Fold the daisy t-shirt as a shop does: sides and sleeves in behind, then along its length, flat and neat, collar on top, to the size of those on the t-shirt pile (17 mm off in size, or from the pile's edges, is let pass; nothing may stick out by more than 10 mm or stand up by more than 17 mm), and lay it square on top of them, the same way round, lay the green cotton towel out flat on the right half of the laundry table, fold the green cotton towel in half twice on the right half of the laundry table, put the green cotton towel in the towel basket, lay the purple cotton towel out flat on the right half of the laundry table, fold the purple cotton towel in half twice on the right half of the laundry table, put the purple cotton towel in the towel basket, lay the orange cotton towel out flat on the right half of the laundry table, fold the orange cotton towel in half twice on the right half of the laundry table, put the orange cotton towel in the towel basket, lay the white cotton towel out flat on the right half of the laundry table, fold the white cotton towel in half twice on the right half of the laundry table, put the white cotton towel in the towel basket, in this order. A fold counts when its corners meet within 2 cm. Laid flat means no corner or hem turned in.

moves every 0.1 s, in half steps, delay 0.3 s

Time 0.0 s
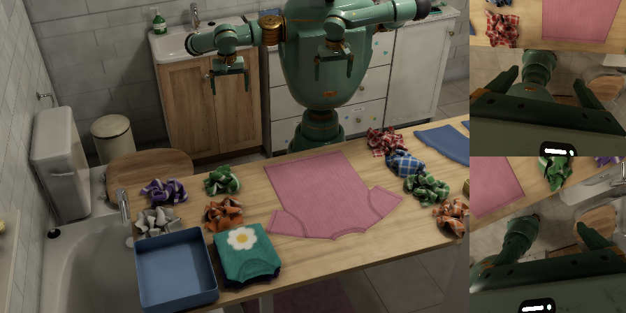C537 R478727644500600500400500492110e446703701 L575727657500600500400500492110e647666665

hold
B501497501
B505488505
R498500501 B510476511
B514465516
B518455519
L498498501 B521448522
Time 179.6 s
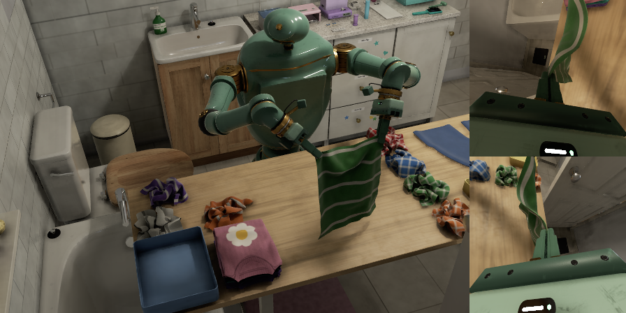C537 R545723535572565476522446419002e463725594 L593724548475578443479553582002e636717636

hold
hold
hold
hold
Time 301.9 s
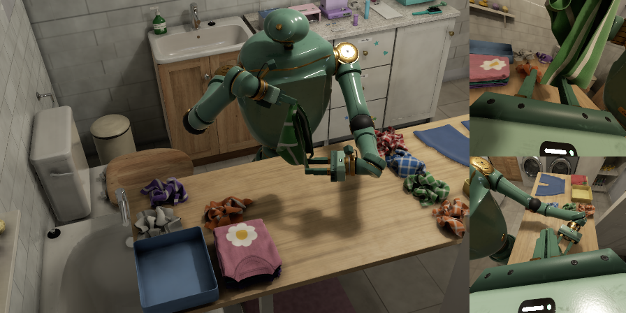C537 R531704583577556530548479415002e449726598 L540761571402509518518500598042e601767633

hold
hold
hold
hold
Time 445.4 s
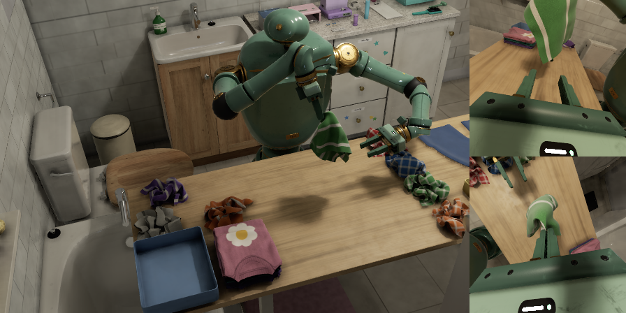C537 R553722584530593478500477403002e476710595 L595767595406523473472499596045e664758681

R499494496512532492500 L498486499501496496500
R497494497512534492500 L496486499501496498500
R497494497512534492500 L498486499499496498500
R499494496510532493500 L498484499499496496500
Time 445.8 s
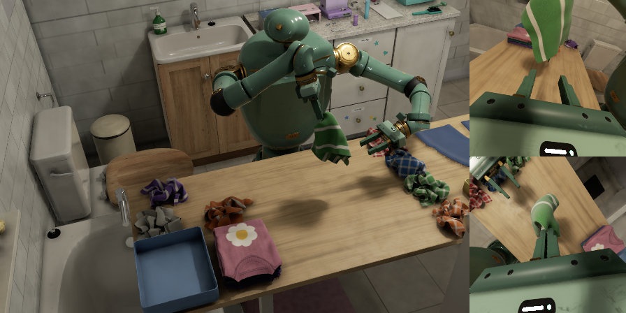C537 R553721583530593479475486404002e474707596 L595764595408526470469499595045e664758681

R501494496510532493500 L496482499501494496500
R499494496512534492500 L496480499501494498500
R499494496512534492500 L496482499501496498500
R499494496512534492500 L494482500501496498500
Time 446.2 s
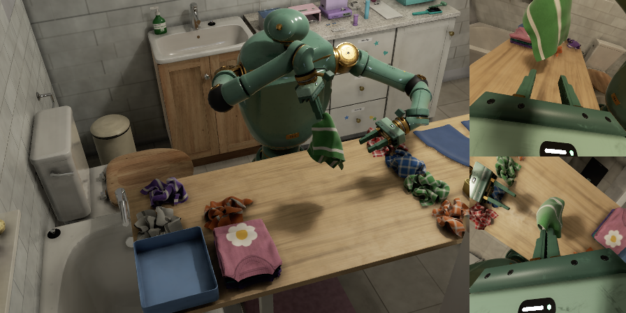C537 R552720582530593480451496413002e473704597 L594761594410528467466500594045e665756681

R499496496512534492500 L495482497501496496500
R499494496510534493500 L495484497501496496500
R499494496510534493500 L495486497501494498500
R499494496510532493500e503490503 L496484499501494498500
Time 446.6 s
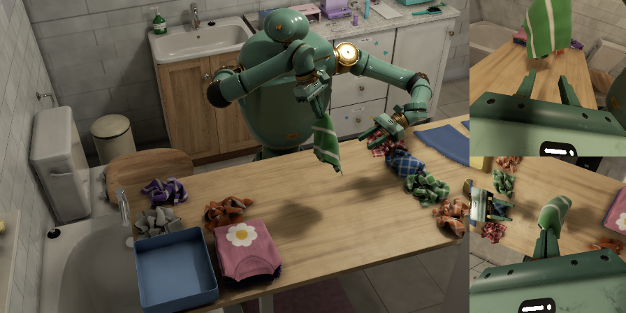C537 R552719581530593481431507428002e472700598 L593758594412530464462499593045e666753681

R499494496513532494500 L496482499503496495500
R499494498513534494500 L495482497503496495500
R499492498510534493500 L493482496501496498500
R499494498510534493500 L493484496501496498500
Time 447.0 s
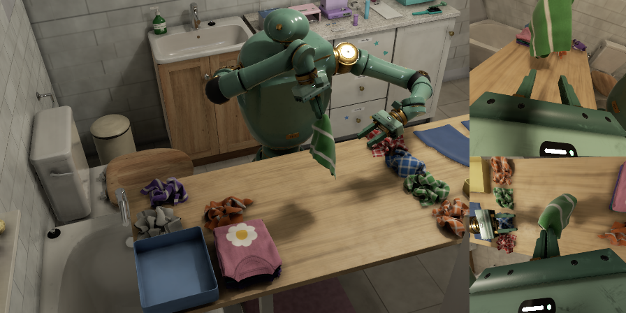C537 R552718580530594481416516448002e471698599 L592754593414533461459499591045e666751680

R499496496512534492500 L493482496501494496500
R499496496511534495500 L493482496501494496500
R497494497511534495500 L493482498501496496500
R499494498510534493500 L493484496503496497500
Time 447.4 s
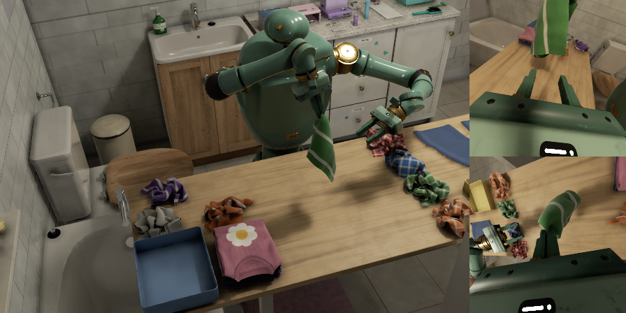C537 R552717579529594482407524472002e471695601 L591751592416536459456499590045e667749678

R499494498512534492500 L492484494503496497500
R499494496512534492500 L492482494501496496500
R499494496511532495500 L493484496501494496500
R499496498509526495500 L494486500
